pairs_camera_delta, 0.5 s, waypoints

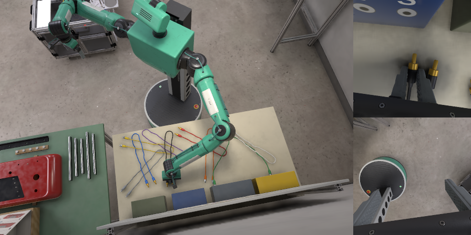R -610 -395 1411, 3 35 94, -85 -49 21, 110. L -26 405 1484, 5 61 79, -100 9 0, 16. Base. Camera 1546, -3 -35 -94

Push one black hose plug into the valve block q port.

R: position x=+0 y=+0 z=+0 rotation rx=+0.0 ry=+0.0 rz=+0.0 | L: position x=-1 y=-3 z=-7 rotation rx=+0.0 ry=-0.2 rz=+0.1 grip=-16 | base forward=+0 left=+0 turn_left=+0.0
